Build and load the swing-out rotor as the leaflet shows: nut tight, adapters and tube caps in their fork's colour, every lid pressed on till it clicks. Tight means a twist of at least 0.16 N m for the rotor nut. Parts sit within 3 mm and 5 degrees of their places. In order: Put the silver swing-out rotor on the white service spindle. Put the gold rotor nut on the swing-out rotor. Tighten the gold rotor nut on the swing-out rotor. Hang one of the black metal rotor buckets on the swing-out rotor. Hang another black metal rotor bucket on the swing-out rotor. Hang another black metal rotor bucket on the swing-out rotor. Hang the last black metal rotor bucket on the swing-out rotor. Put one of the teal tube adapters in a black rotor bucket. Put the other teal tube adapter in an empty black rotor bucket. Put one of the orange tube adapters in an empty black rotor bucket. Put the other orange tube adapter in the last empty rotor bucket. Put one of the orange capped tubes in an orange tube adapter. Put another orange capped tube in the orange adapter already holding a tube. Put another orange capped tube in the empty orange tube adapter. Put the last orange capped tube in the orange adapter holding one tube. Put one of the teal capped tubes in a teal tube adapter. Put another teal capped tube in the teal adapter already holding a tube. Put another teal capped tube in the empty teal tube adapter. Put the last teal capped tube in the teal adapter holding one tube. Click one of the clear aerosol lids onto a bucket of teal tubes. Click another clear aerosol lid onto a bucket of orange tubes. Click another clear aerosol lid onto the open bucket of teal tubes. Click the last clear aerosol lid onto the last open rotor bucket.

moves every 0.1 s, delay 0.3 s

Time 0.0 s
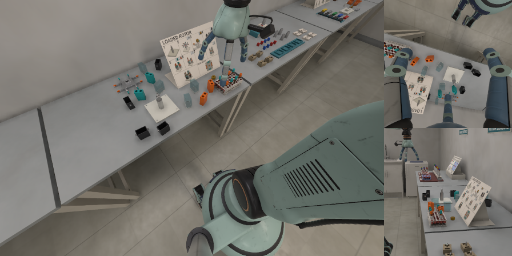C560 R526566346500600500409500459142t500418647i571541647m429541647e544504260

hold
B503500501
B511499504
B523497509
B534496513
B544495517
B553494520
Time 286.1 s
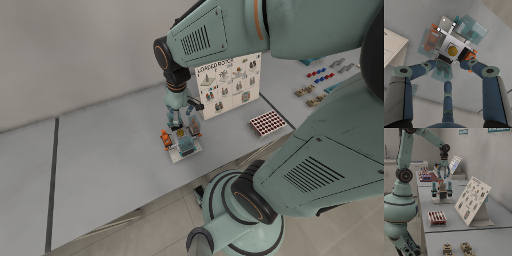C560 R489608326496600498408496460055t500464646i530518646m469517646e541505268

R491490532500513499500
R487500547499519499500
R484510555499522499500
R483515558500524499500
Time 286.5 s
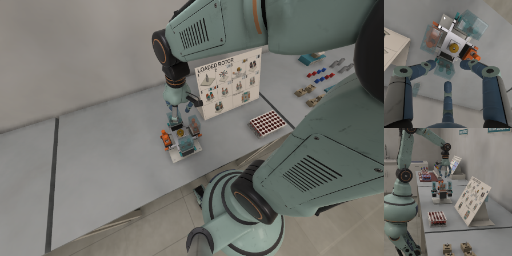C560 R488605329496600498407496465055t500464646i530518646m469517646e540505270

R483518558501524499500
R483521557501524500500
R483523558501525500500
R484524556501525499500
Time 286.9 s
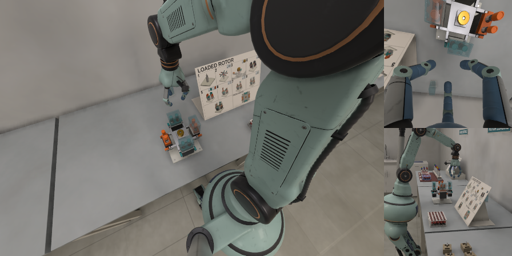C560 R481609354498600497400498500055t500464646i530518646m469517646e526514292

R484526555501525499500
R484528554501525500500
R484530555501527500500
R485531552501526499500
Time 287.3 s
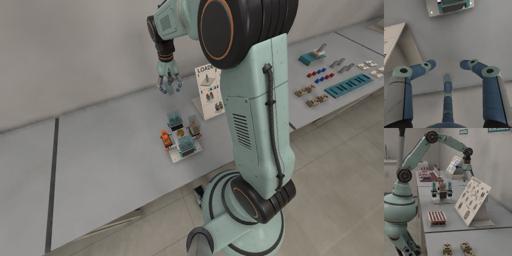C560 R474619379499600498407500537055t500464646i530518646m469517646e515530312

R486530546502524499500
R488527539502521500500
R492523526502516500500
R496519514501511500500
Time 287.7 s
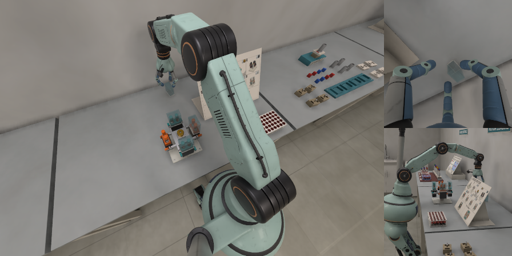C560 R468630400500600498425501566055t500464646i530518646m469517646e509549326

R498510506501506500500
R499503502
hold
hold
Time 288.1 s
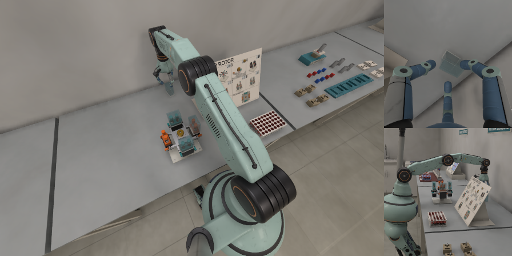C560 R465641412500600499445501584055t500464646i530518646m469517646e505572336

hold
R502507501
R503514502
R503517502
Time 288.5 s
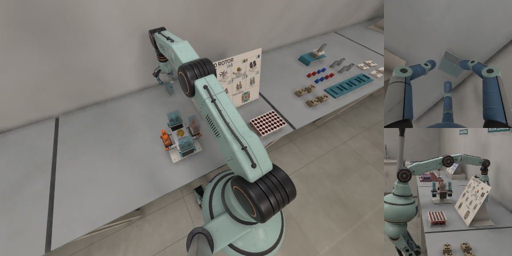C560 R465641412500600500446500584055t500464646i530518646m469517646e505571336

R501516501
R500513500
R500509500
hold
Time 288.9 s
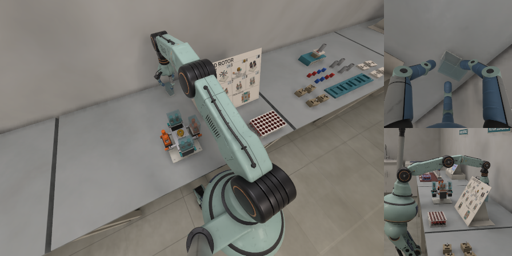C560 R466646413500600500446500584055t500464646i530518646m469517646e505573336

hold
hold
Rt500511500i491494500m510494500
hold
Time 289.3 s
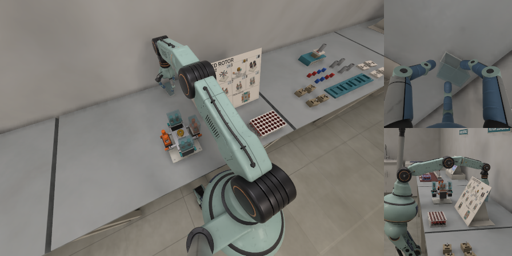C560 R466650413500600500446500584055t500464646i530518646m469517646e505574337

Rt500512500i490494500m510494500
Rt500501499i497499499m503499499
Rt500510495i484492492m516492492
Rt500521488i471484481m529484481
Rt500528484i464480474m536480473
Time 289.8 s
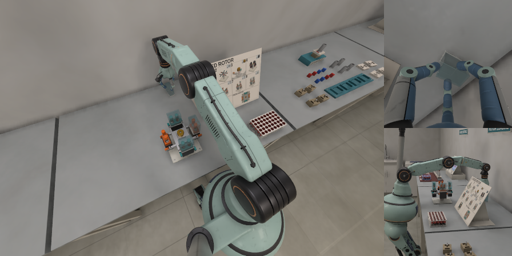C560 R466649413500600500446500584038t500475647i524513647m476513647e505574337

Rt500526486i465481476m536482475
R500494499
R500482497
R500470489m535482476
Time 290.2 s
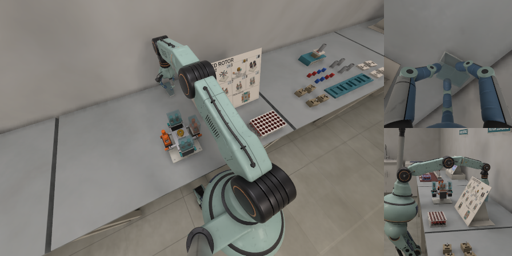C560 R466650413500600500446500584033t500477644i523512645m477511645e505574337

R501463476
R503461464501501500500
R504460456501502500500
R504461453500502500500
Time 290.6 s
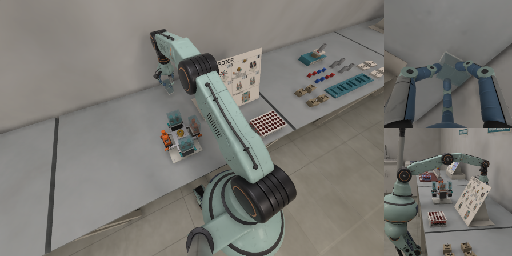C560 R466638408500600500445500584033t500477644i523512645m478511645e506561332

R504463451499502500500
R504465449499502500500
R504466448500502499500
R504467448500502499500
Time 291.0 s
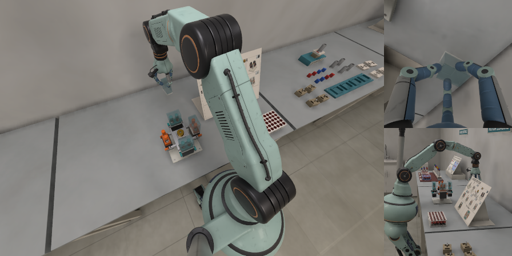C560 R467623390499600502448498585033t500477644i523512645m478511645e510540320

R504468447499502499500t500524487i465483476m535483476
R504470445499502499500
R504473444499502499500
R504478444499502500500
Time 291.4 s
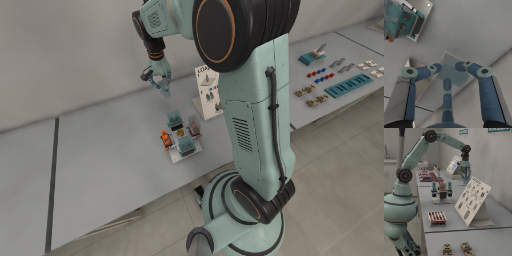C560 R469607365500600503450497587033t500477644i523512645m478511645e519518297

R504482441499503500500
R505490440499503500500
R504498439499503501500
R504505443499504501500
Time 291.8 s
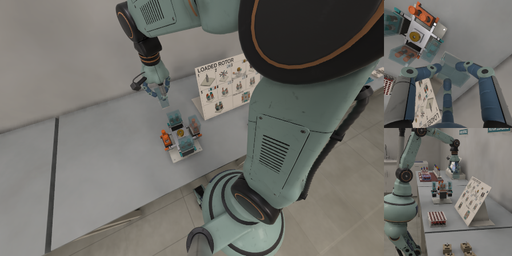C560 R470597339500600503454497589033t500477644i523512645m478511645e530509279

R503510451
R502514465499502500500
R500516480
R500513491
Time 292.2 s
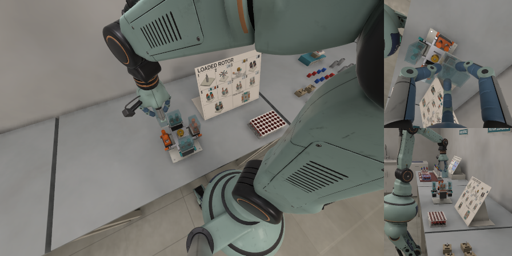C560 R472599315499600504458496590033t500477644i523512645m478511645e541505268

Ri464483476m536483475
R499501500
hold
hold
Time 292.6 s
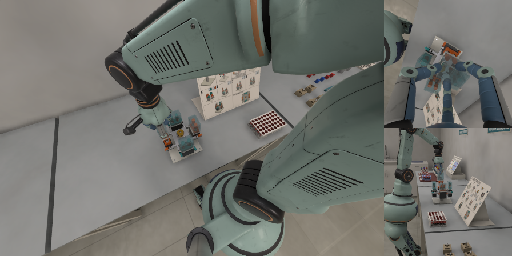C560 R473604309499600503459497591033t500477644i523512645m478511645e542505267

R500500500
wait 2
R500502501
R500505503
R500512502500499500500t500523488m537484475
R500518501
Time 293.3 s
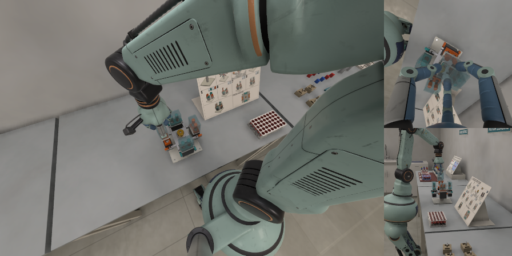C560 R472604309499600503459497591033t500477644i523512645m478512645e541505267

R500521500
R500520500
R500514500
R500508500
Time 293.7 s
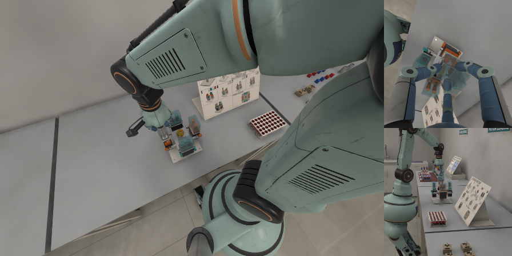C560 R472609310499600503458497591033t500478644i523512645m478512645e539505269

hold
R501501500
hold
hold
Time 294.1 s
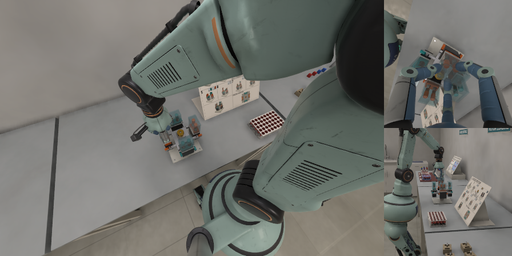C560 R472616310499600503458497591033t500478644i523512645m478512645e536506271

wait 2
R500502500500501500500
R501504500
R501505500
R500505500
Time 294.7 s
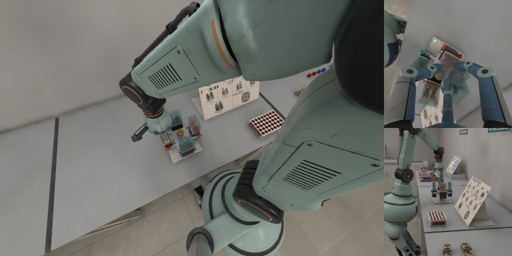C560 R472616310499600503458497591033t500478644i523512645m478512645e536506271

R500505500i463483475
R500505500
R500503500
hold
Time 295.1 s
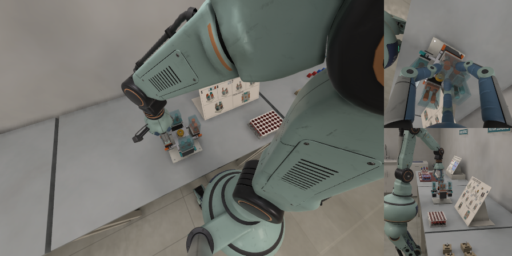C560 R473618310499600503459497591033t500478644i523512645m478512645e535506271

R500500500
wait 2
R500502500
R500504500
R500505500t500522489m538484474
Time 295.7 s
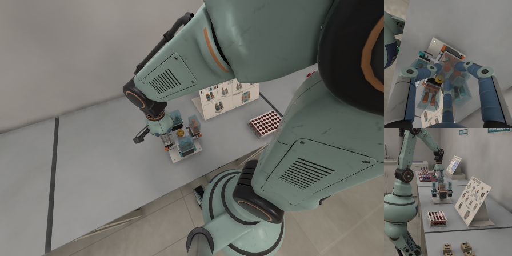C560 R473620310499600503459497591033t500478644i523512645m478512645e535506272

R501506500
R501506500
R500506500
R500508500
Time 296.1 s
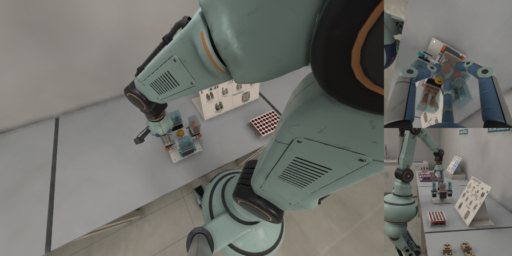C560 R473622310499600503459497591033t500478644i523512645m478512645e533507272

R500510500
R500512500t500524487i466481477m534481477
R500500500500500500500
hold
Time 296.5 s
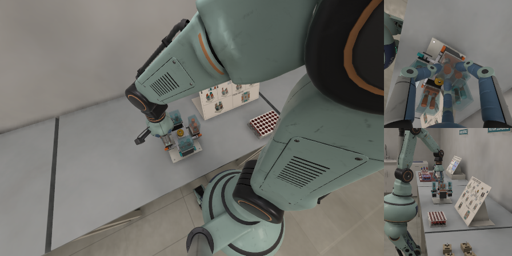C560 R472622310498600503459496591033t500478644i523512645m478512645e533507273

hold
hold
hold
hold
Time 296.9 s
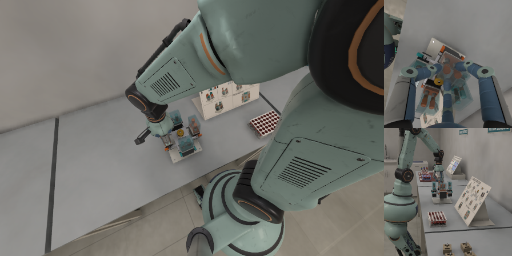C560 R472622310498600503459496591033t500478644i523512645m478511645e533507272

R500500500
hold
hold
hold
R500500500
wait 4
Rt500513495i481490491m519490491
R501501499t500501500i499500500m501500500
R501502499t500498500i502501500m499501500
Rt500496500i503501500m497501500
R500502500499500499500t500488501i508505500m491505500
Rt500483501i513509500m485509500
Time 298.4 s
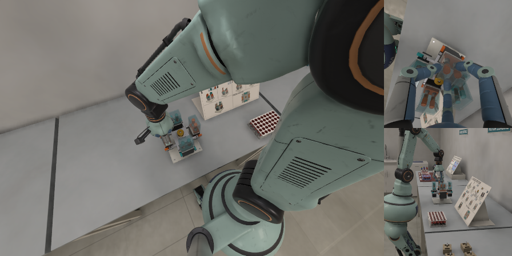C560 R473622310498600503459496591036t500477644i524513646m476513646e534507272

R500500500500500500500t500486502i510507501m489508501
hold
Rt500497501
hold
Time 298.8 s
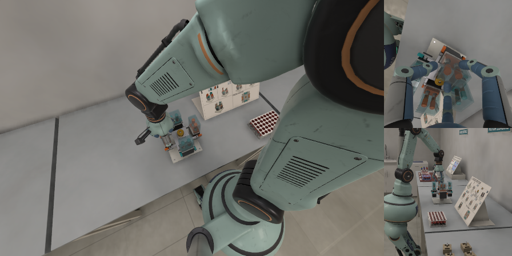C560 R473622310499600502459497591061t500463645i534519646m466519646e533507273

Rt500499500
R500499500
hold
R500499500
R500498500
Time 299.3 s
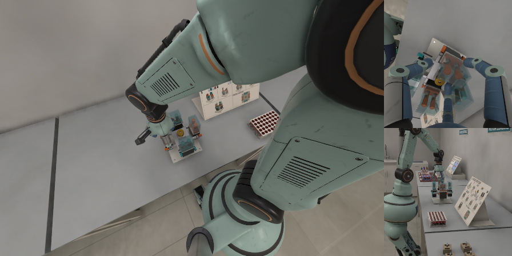C560 R473622310499600503459497591070t500457647i537521647m463522647e533507272

R500496500
R500495500
R500494500
R500489500
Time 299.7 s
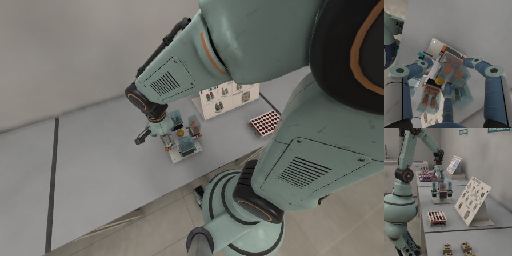C560 R473621310499600503459497591070t500457647i537521647m463522647e534507272

R500481500
R501470500
R504460498
R508454495
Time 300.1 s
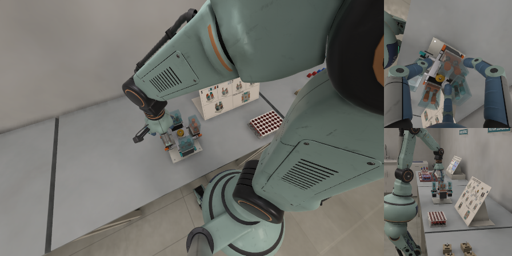C560 R473617309499600503459497591070t500457647i537521647m463522647e535506271

R511454492
R512459492
R511469493
R507481495
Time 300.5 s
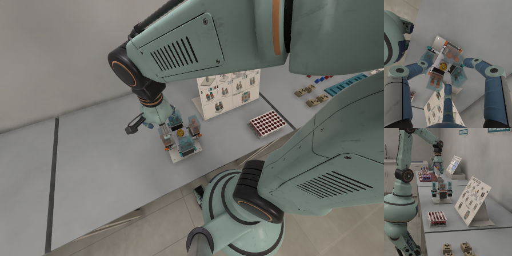C560 R476596308498600503459496591070t500457647i537521647m463522647e548504264

R503492498
hold
hold
hold
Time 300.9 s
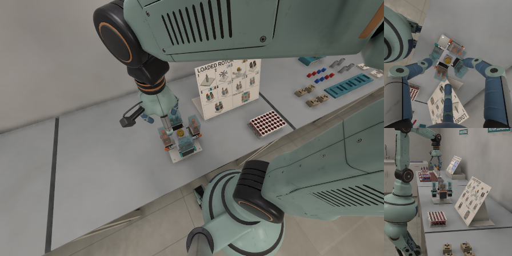C560 R479587305498600503459497591070t500457647i537521647m463522647e553504260

hold
hold
hold
hold
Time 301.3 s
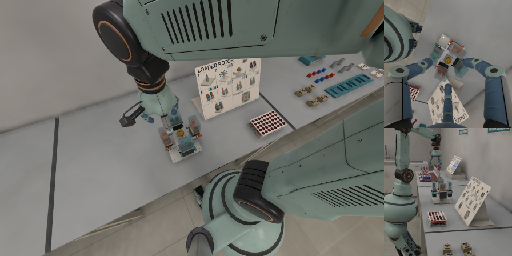C560 R479587305499600503459497591070t500457647i537521647m463522647e553504260

hold
hold
hold
hold
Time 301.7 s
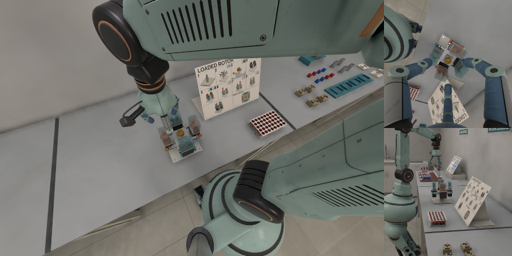C560 R479587305499600503459497591070t500457647i537521647m463522647e553504260

hold
hold
hold
hold
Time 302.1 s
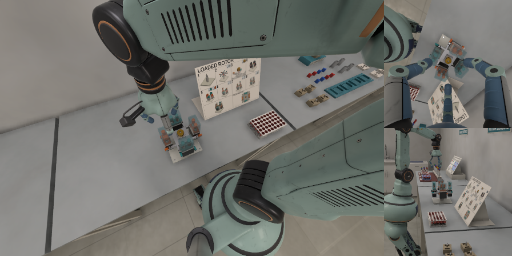C560 R479587305499600503459497591070t500457647i537521647m463522647e553504260

done
